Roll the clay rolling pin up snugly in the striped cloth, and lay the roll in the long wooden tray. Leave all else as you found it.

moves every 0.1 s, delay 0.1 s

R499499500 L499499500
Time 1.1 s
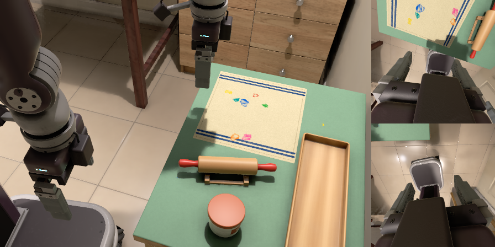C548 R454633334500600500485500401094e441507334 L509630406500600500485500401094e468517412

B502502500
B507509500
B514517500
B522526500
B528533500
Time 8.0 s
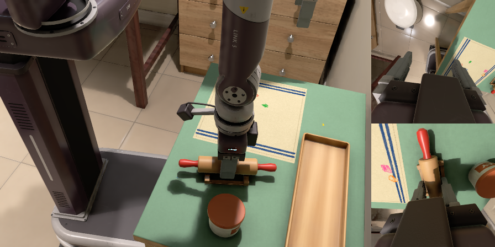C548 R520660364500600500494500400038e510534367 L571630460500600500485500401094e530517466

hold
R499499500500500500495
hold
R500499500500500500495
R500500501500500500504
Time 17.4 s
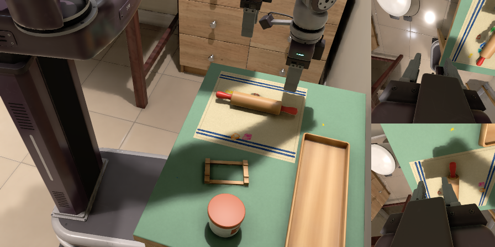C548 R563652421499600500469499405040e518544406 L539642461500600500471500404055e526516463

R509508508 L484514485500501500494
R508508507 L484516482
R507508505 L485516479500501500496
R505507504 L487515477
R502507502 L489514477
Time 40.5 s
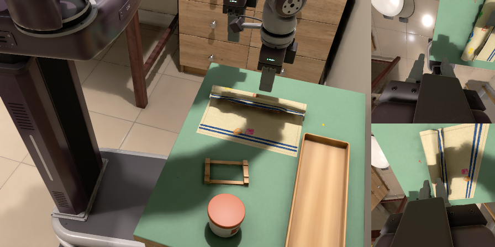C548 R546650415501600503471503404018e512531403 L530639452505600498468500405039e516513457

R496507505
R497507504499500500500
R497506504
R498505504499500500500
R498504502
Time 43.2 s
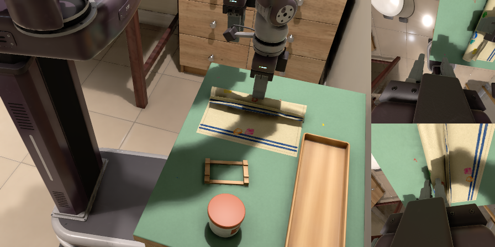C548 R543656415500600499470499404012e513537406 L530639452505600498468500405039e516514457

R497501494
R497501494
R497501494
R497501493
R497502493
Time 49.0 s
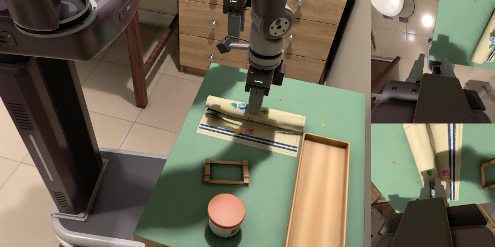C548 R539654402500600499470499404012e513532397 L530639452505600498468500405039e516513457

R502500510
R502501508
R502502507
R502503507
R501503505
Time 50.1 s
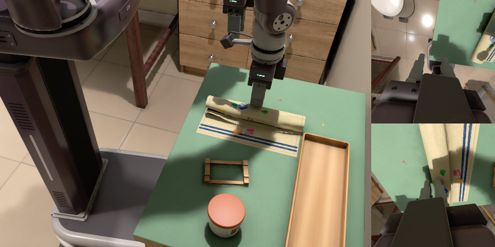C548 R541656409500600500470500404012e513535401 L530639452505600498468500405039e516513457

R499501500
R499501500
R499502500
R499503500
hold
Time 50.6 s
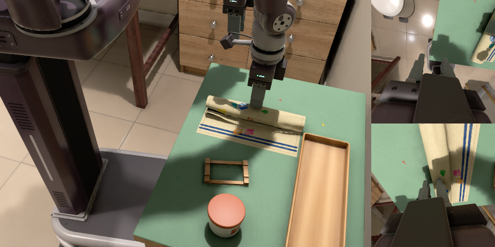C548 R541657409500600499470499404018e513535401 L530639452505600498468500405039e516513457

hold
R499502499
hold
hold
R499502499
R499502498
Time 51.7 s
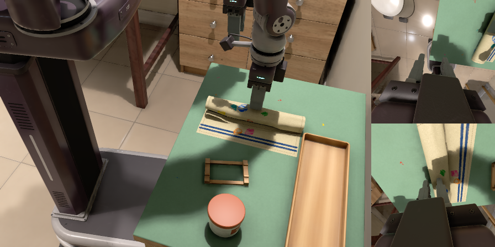C548 R540656407500600499470499404018e513535400 L530639452505600498468500405039e516514457

R497502493
R497502494
R497502493
R497502493
R497502493
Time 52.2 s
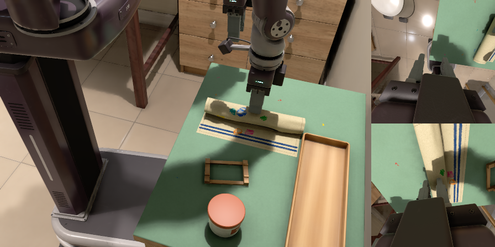C548 R539656404500600499470499404018e513535398 L530639452505600498468500405039e516514457

R497502493
R497502493
R497501493
R497501494
R497501494
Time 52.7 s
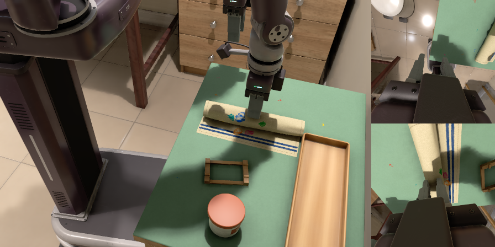C548 R538657400500600500470499404018e514534396 L530639452505600498468500405039e516514457

R497501494
R497501494
R497501493
R496502493
R496502493
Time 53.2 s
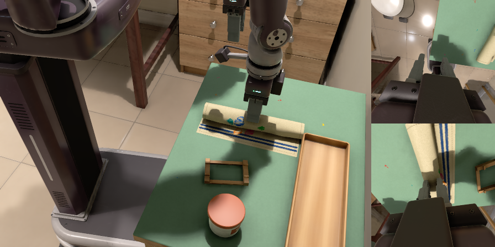C548 R537657397500600500471500404018e514534394 L530639452505600498468500405039e516513457

R497502493
R497502493
R496502493
R496502493
R497502493
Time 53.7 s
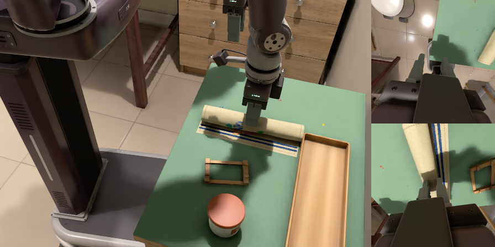C548 R536656394500600500471500404018e513533391 L530639452505600498468500405039e516514457

R497502493
R496502493
R496502493
R497501494
R497501494
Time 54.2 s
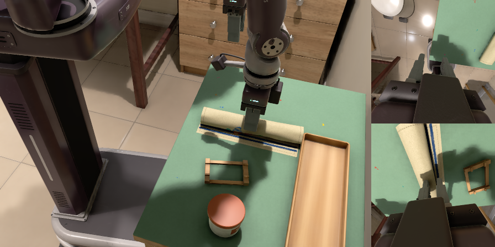C548 R535656390500600500471500404018e513533389 L530639452505600498468500405039e516514457

R497502495
R497502496
R498501497
R498501497
hold
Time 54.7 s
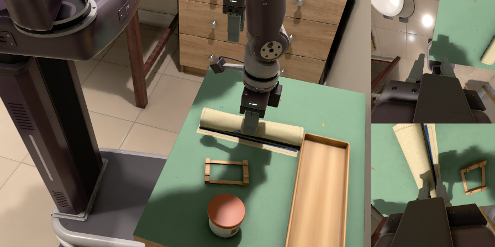C548 R535656388500600500471500404018e513533387 L530639452505600498468500405039e516513457

hold
hold
hold
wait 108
R499499500
R499495501
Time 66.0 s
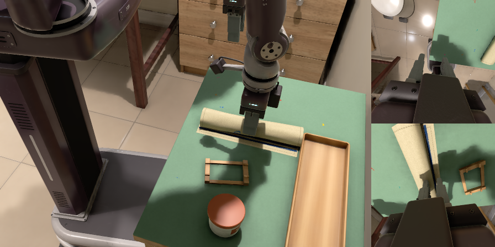C548 R534656388500600500471500404018e513533387 L530639452505600498468500405039e516513457

R499492500
R498491500
R499493503
R501495507
R503496511
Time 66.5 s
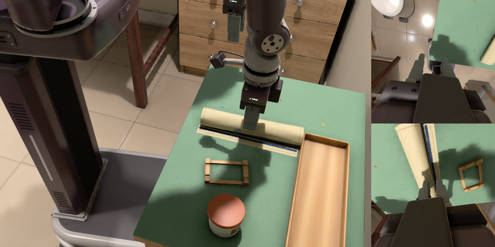C548 R534653389500600500470500404018e512530387 L530639452505600498468500405039e516513457

R504497514
R503498516
R503499515
R503500512
R502501509
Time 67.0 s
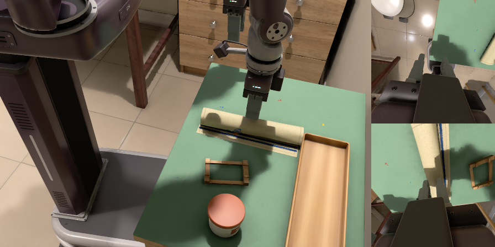C548 R537652396500600499470499404018e512530392 L530639452505600498468500405039e516513457

R502502508
R502503507
R501504506
R501503504
R501501502
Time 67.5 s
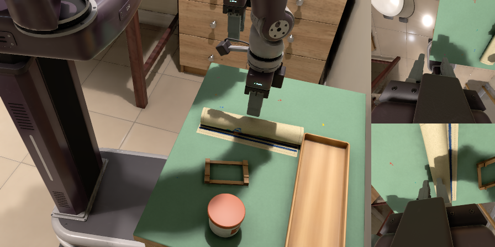C548 R538654400500600499470499404018e513532395 L530639452505600498468500405039e516513457

R500500501
hold
hold
hold
R499501500
R499503500
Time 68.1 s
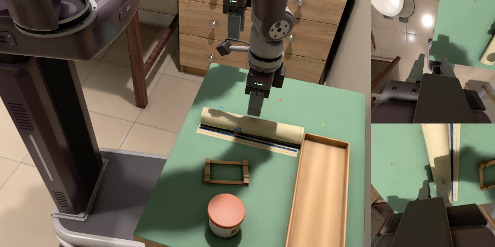C548 R538655400500600500470499404018e513532396 L530639452505600498468500405039e516513457

R499504500
R499504500
R499504500
R499504500
R499504499
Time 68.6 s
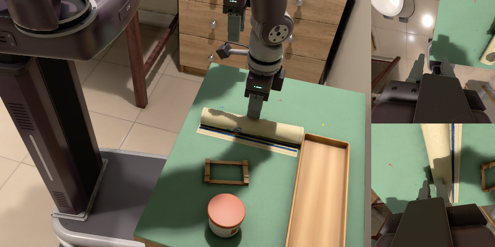C548 R538657400500600500470500404018e514534396 L530639452505600498468500405039e516513457

R498503499
R498502499
hold
R498501498
R498502497
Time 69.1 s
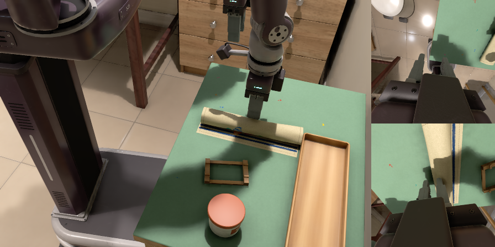C548 R538657401500600499471499404018e514535396 L530640452505600498468500405039e516514457

R497502496
R497502495
R496502494
R496502493
R496502492
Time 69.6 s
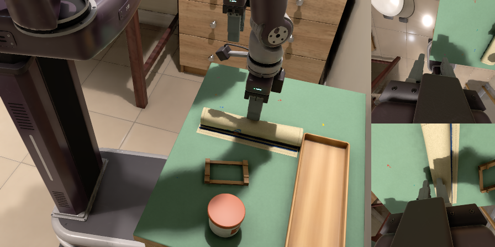C548 R538657399500600499471499404018e514534395 L530639452505600498468500405039e516514457

R496503493
R496503493
R496502493
R496502493
R496502494
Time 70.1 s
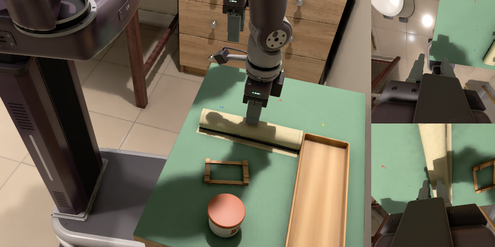C548 R537656395500600499471499404018e514533392 L530639452505600498468500405039e516514457

R496502493
R496502493
R496502493
R497502494
R497502494
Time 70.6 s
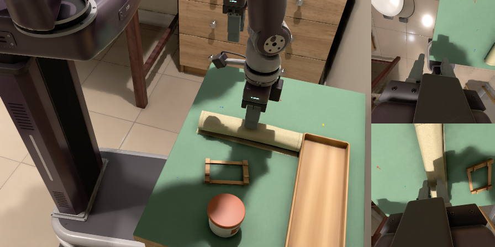C548 R536656392500600499471499404018e513533390 L530639452505600498468500405039e516514457

R496502494
R496501493
R497502493
R497502494
R496501494
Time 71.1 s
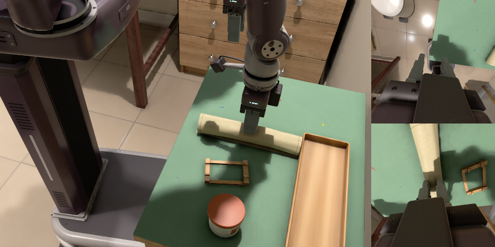C548 R535657389500600500471499404018e513533387 L530639452505600498468500405039e516513457

R497501494
R497501494
R497501494
R496501493
R496502493
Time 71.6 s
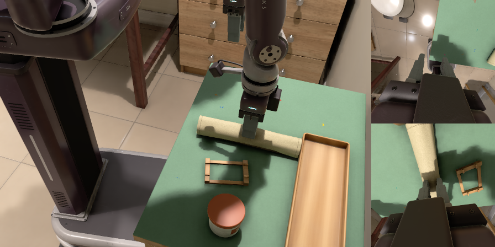C548 R534657386500600500471500404018e513533385 L530639452505600498468500405039e516513457

R496502493500500501500
R496502493
R496503493
R496503493
R496502493
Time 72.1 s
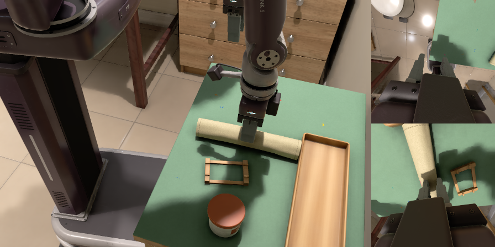C548 R533656382500600500471500404018e513532382 L530639452505600498468500405039e516514457

R497502493
R497502493
R497502494
R497502494
R497502495
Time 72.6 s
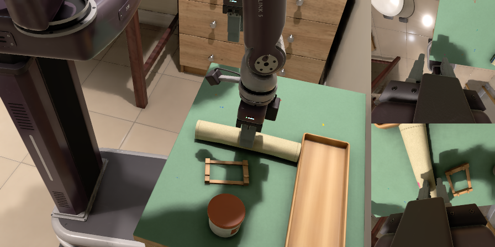C548 R532656379499600500471500404018e513532380 L530639452505600498468500405039e516514457

R497501495
R497501496
R498501497
hold
hold
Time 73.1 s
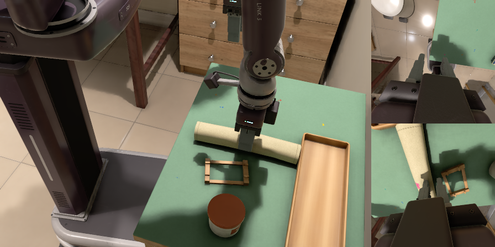C548 R531656377499600500471500404018e512532378 L530639452505600498468500405039e516513457

hold
R499499500
R499497500500500499505
R499494500
R499493500499500499504
R500495502
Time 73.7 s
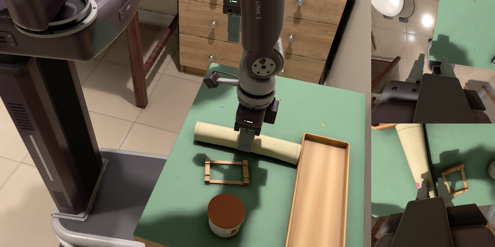C548 R531655377500600500471500404023e512531378 L530639452505600498468500405039e516513457

R501496505500500500512
R502497508
R501497511500500500509
R502498510
R502499509500500500505
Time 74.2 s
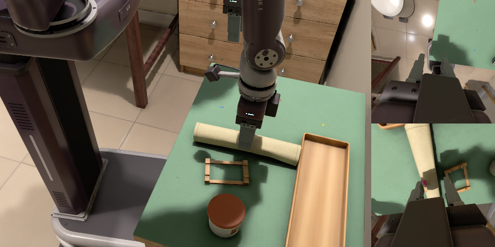C548 R532654380500600499471500404048e512529381 L530639452505600498468500405039e516513457

R501501506
R500503504
R500504503
R499504502
hold
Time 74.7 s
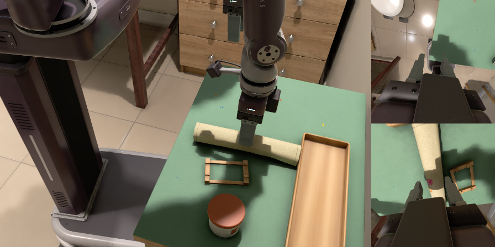C548 R533655383500600499471499404053e512530383 L530639452505600498468500405039e516513457

R499500500500500500505
hold
hold
R499500500500500500497
hold
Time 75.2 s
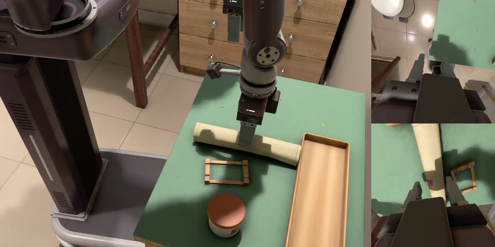C548 R533655383500600499471499404058e513531383 L530639452505600498468500405039e516513457

hold
hold
R499500499
R498501498
R497503497
R497504497501501500503
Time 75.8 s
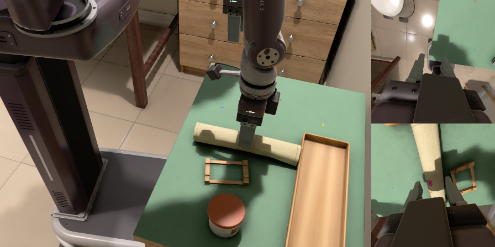C548 R532656382500600499471499404055e513532383 L530639452505600498468500405039e516513457

R499505499
R500506500500500500495
R499507500
R499507499
R499508499
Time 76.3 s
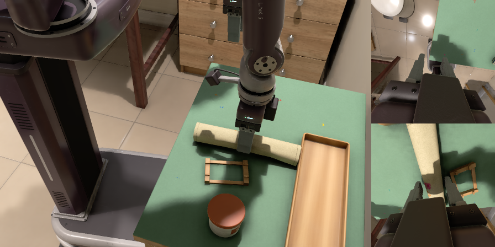C548 R532659382500600500470500405053e514534382 L530639452505600498468500405039e516513457

R499507500
R500505500
R500503501
hold
R499500500
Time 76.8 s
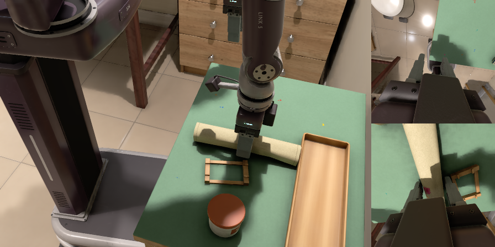C548 R532663381500600500470500405053e515538382 L530639452505600498468500405039e516513457

hold
hold
R499499500500500500497
hold
R499499500500500500497
hold
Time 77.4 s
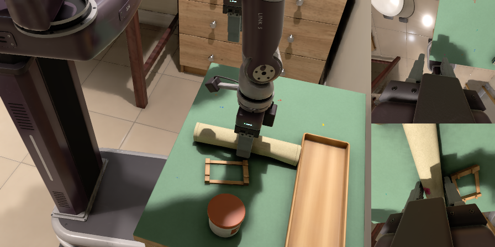C548 R532663381500600500470500405047e515538382 L530639452505600498468500405039e516513457

R499499500500500499497
hold
R499499501500500500497
hold
R500499500500500500497
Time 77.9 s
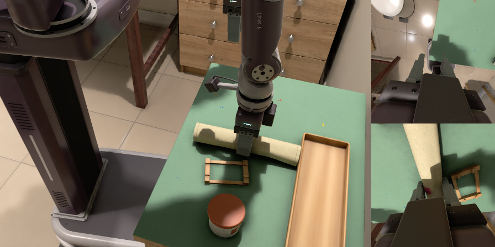C548 R532663382500600500470500405041e515538382 L530639452505600498468500405039e516513457

hold
R499499500500500500497
hold
R499499500500500500497
hold
R499499500500500500497
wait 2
R499497500
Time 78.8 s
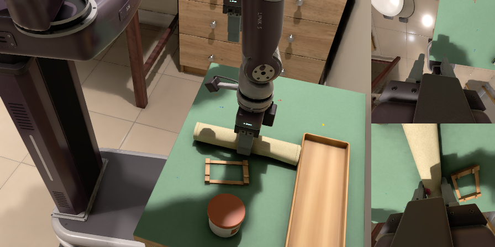C548 R532663381500600500470500405036e515538382 L530639452505600498468500405039e516513457

R499494500
R498490501
R497487501
R498485501
R499485501
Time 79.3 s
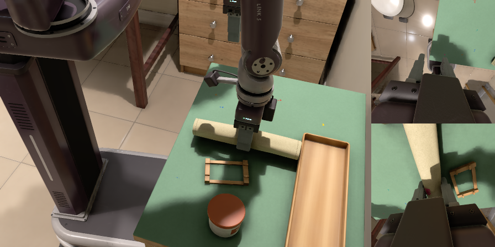C548 R531659382500600500470500405036e514534382 L530639452505600498468500405039e516513457

R499487501
R500489500
R500492499500502500500
R501494498500504500500
R502494496500506500500
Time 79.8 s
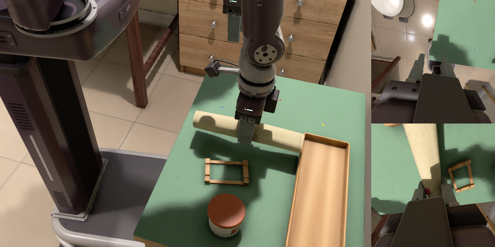C548 R532653382500600500468500405036e512529382 L530639452505600498468500405039e516513457

R504493494500509500500
R505493493500512500500
R506493493500514500500
R508494492500516500500
R510495491500517500500
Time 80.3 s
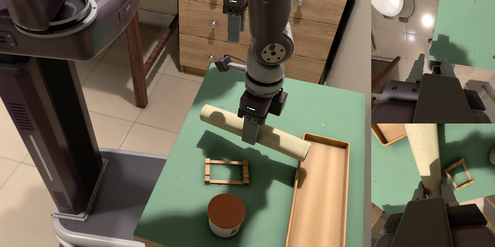C548 R535650378500600500450500414036e511527380 L530639452505600498468500405039e516513457

R509495491500518500500
R510495491499519500500
R511496490499519500500
R511497490500518499500
R510498490500517499500
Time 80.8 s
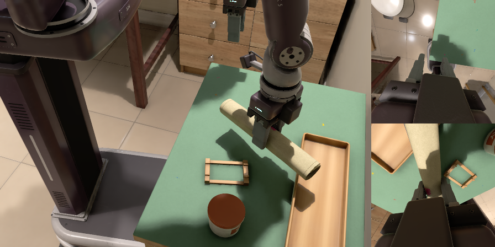C548 R540648373500600500424500436036e512527377 L530639452505600498468500405039e516513457

R510498490500517500500
R510499490500516500500
R511500490500515500500
R511501488499516499500
R511501487499517499500
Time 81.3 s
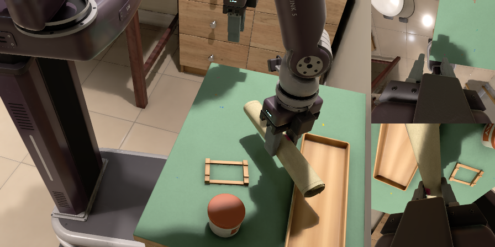C548 R547648367500600500408500461036e514529373 L530639452505600498468500405039e516513457

R512500487500517500500
R513500486500516500500
R513501487500516499500
R513501488500516499500
R513500488500516500500
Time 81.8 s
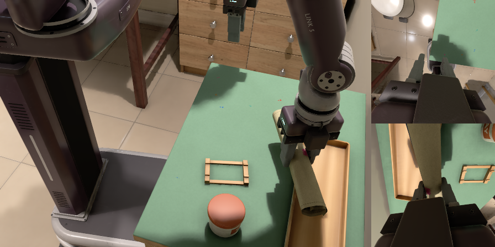C548 R553650360500600500400500492036e516533369 L530639452505600498468500405039e516513457

R514500488499515500500
R513501489499514499500
R511502489500512499500
R509501490500510500500
R507502492500508500500
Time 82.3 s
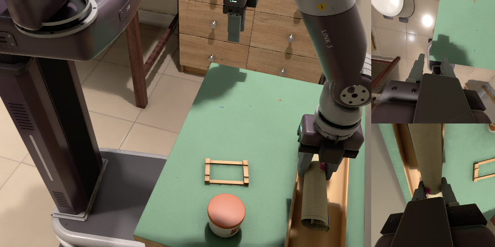C548 R560651354500600500401500517036e518538365 L530639452505600498468500405039e515513457

R506502493500507499500
R505503494500506499500
R505504495499505500500
R504504496499504500500
R503505498500503499500
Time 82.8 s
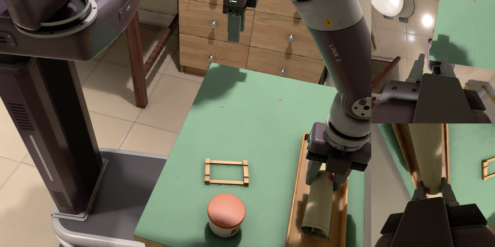C548 R564653350500600500404500529036e519543363 L530639452505600498468500405039e515513457

R502505498500502499500
R502506499
R501506500
R500507501
R500507500
